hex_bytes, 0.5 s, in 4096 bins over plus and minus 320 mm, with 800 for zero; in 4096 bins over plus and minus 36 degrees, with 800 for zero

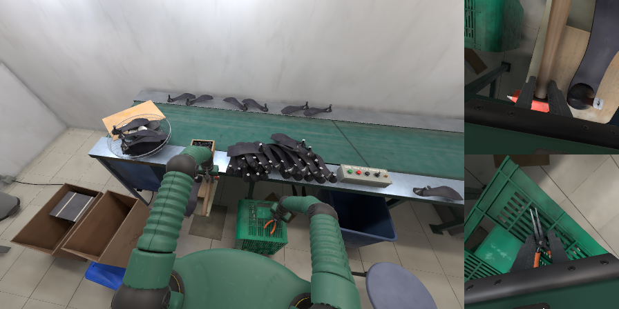R 282 1127 351, 0 100 0, 76 0 -65, 25. L -132 922 514, 0 100 0, -99 0 12, 25. Base. Head 8 52. Camera 1611, 0 79 61, 100 0 0

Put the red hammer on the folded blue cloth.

7FC7FE7FE800800800FFB7D58047FF7FF80A7FFFFF800800800800800
